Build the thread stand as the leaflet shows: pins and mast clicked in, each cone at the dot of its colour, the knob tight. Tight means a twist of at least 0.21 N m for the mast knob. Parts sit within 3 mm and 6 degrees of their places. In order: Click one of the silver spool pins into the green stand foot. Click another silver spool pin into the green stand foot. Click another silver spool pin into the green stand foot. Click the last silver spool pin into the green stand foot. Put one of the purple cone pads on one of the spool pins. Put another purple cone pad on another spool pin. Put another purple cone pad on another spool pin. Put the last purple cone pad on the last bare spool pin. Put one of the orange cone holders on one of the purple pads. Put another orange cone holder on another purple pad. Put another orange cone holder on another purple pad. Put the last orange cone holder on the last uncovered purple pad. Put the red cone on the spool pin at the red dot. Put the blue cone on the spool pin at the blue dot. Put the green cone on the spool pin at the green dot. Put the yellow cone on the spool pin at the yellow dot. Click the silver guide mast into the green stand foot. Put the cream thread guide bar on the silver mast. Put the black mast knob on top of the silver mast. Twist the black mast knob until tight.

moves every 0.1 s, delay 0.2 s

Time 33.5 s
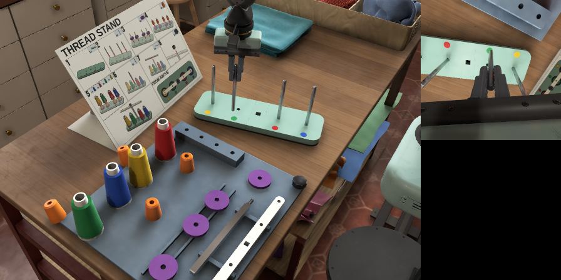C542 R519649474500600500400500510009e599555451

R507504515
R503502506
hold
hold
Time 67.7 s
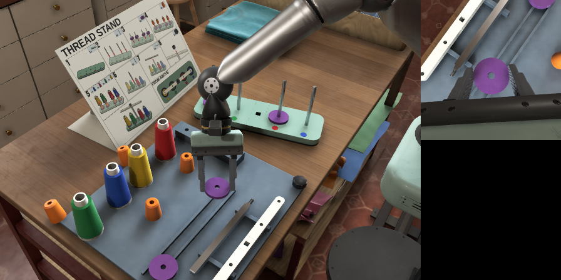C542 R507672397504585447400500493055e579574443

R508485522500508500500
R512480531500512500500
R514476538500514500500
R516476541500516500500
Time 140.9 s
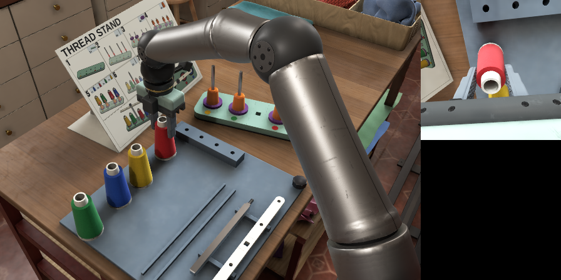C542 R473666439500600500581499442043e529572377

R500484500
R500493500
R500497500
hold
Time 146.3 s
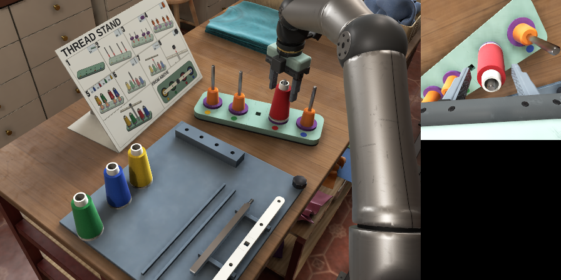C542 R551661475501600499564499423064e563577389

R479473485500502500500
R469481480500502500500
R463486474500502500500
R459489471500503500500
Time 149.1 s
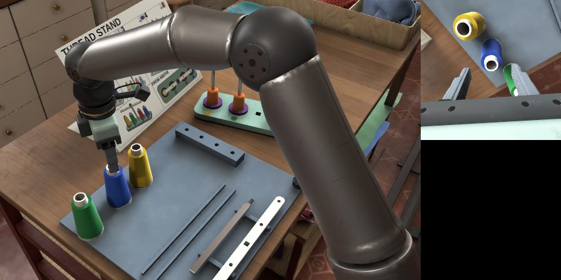C542 R449653401500600500542500409064e520560356

R500505500
R500512499
R500522499
R500529500
R500528500499501500500
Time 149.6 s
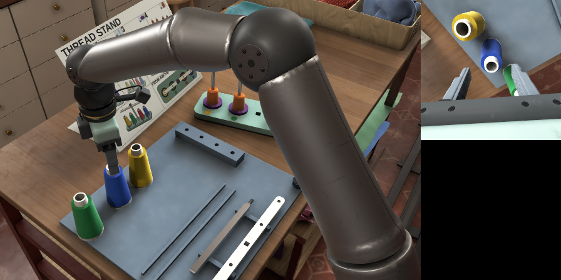C542 R449655401500600500542500409064e520560357

R500520500
R501512500
R500508500
R500504500
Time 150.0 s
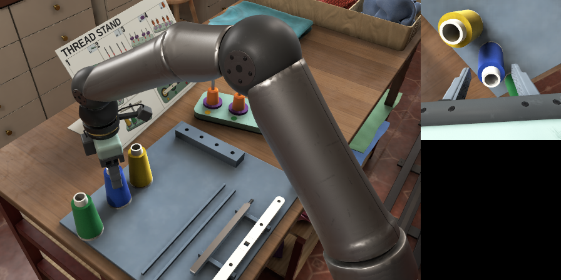C542 R449666401500600499541499409064e517564360

R500502500
R500501500501500500460
R500501500500500500460
R500500500500500500460
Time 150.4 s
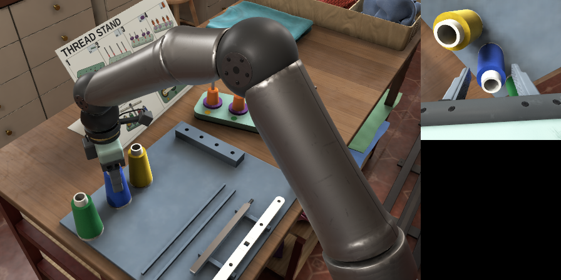C542 R449668401500600500541500409064e516565360

R500500501500500500490
R500499500500500500490
R500494500500500501490
R500488500
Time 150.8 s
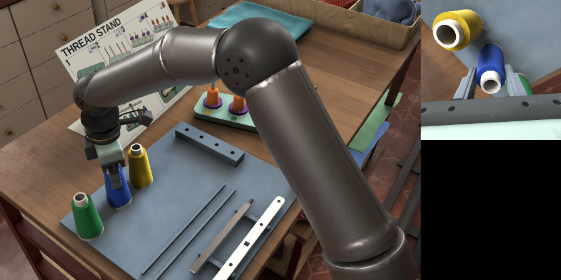C542 R449668401500600500541500409043e516565360

R500479500
R500473500
R500476500
R500484500
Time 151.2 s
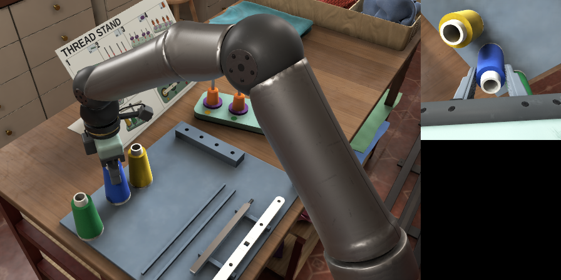C542 R449663401499600500541500409043e518563359

R500493500
hold
hold
R501494501
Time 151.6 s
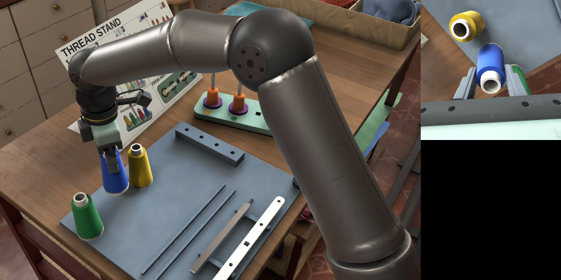C542 R449656401499600500541500409043e520561357

R504486502
R509473504
R513464507
R520462510
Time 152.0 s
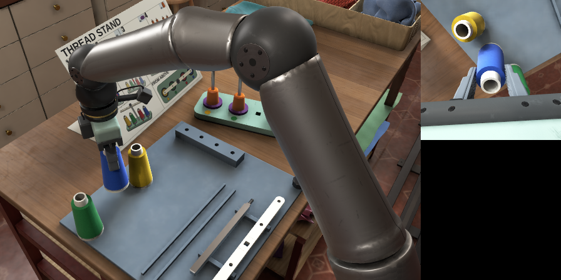C542 R450653401499600500541500409043e521560357

R526465514500500499500
R534474518
R540483521
R545491523
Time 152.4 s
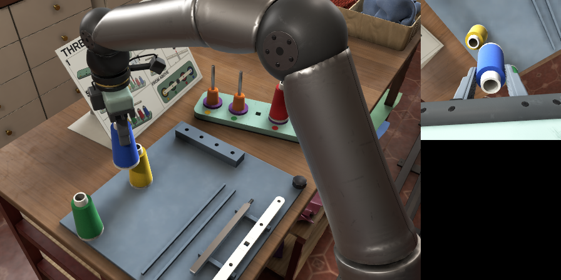C542 R458637406500600500541500409043e528554354

R546494524
R545495524
R545495524
R546496524
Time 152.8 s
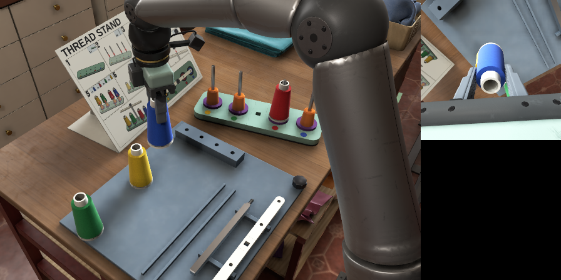C542 R477632416500600500541500409043e538550353

R546496524
R546496524
R546495525
R546495524
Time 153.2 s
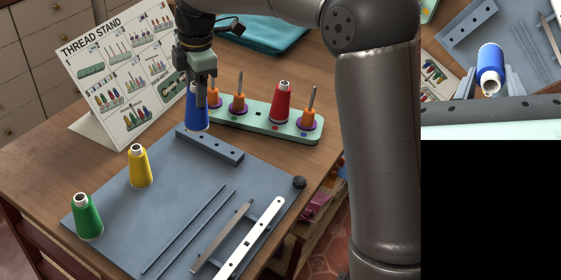C542 R497630427500600500541500409043e545549354

R546496524
R546496524
R546496525
R546495524
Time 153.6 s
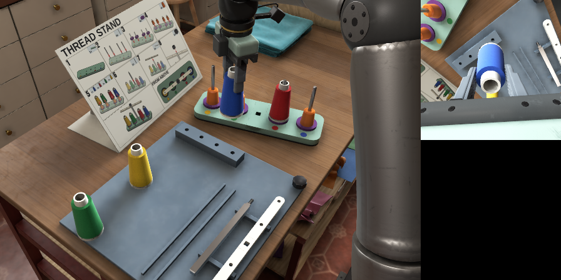C542 R517628438500600500541500409043e552549357

R546495524
R546497524
R546497524
R546498524
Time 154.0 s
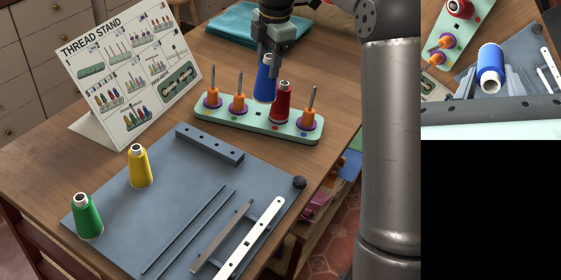C542 R537626450500600500541500409043e558552363

R545499524501500499500
R543500523
R538500520
R528501514500500500500
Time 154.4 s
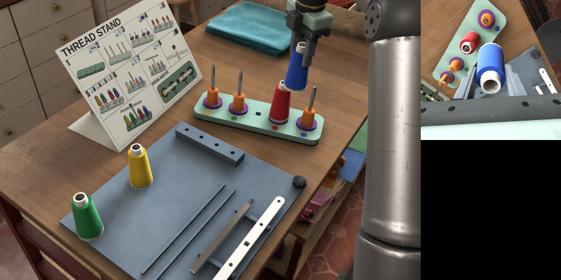C542 R557626461501600500541500409043e564557371

R517500509
R507500504
R502500501
hold
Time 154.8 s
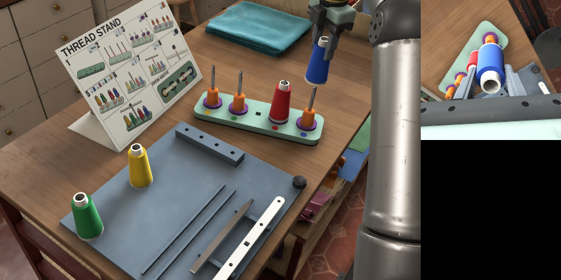C542 R569626468501600500541500409043e569563377

hold
R499506500
R499514500
R500526500
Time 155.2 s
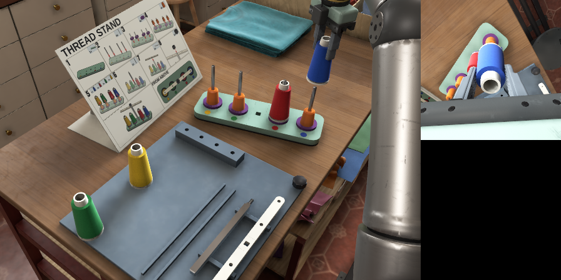C542 R570626468501600500541500409043e569563377

R500536500
R500542501
R500543501
R500540500
